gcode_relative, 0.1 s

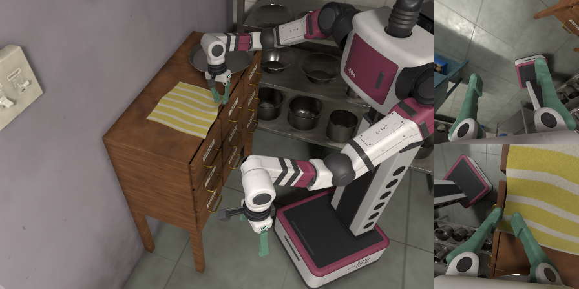R 417 -361 913, -2 19 -98, 62 -77 -16, 18. L 562 212 935, 0 0 -100, 0 -100 0, 100. Camera 813 621 1818, -24 -63 -74, -92 38 -3

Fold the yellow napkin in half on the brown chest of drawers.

T1 G91 G1 X0.0 Y0.0 Z0.0 A0.0 B0.0 C0.0 S18.0
